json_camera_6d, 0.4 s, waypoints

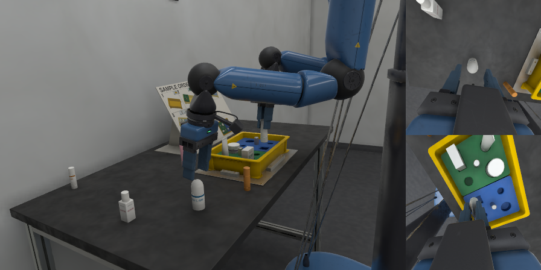R 208 -34 1049, -6 99 15, -67 -15 72, 15. L -16 86 761, -9 93 35, 54 -25 80, 54. Base. Camera 1167, -6 -96 -26
{"right": {"position": [0.208, -0.034, 1.049], "rotation": [-0.735, 0.055, -0.676, -0.675, -0.153, 0.722], "gripper": 0.015}, "left": {"position": [-0.016, 0.086, 0.761], "rotation": [-0.837, -0.260, 0.481, 0.539, -0.249, 0.805], "gripper": 0.054}, "base": [0.000, 0.000, 0.000]}

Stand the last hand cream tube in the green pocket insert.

{"right": {"position": [0.174, -0.004, 1.013], "rotation": [-0.538, 0.083, -0.839, -0.842, -0.088, 0.532], "gripper": 0.001}, "left": {"position": [-0.016, 0.086, 0.761], "rotation": [-0.837, -0.260, 0.481, 0.539, -0.249, 0.804], "gripper": 0.054}, "base": [0.000, 0.000, 0.000]}
